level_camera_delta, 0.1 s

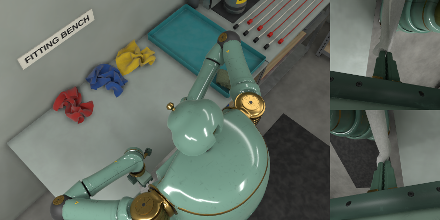R 135 1407 682, 11 99 -10, -72 15 67, 2. L -85 1404 449, 11 99 -11, 71 -15 -68, 2. Base. Camera 2330, 1 87 49, 100 -1 0

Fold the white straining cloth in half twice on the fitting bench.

R500526499499500499498 L499528499499500499503 B500500500
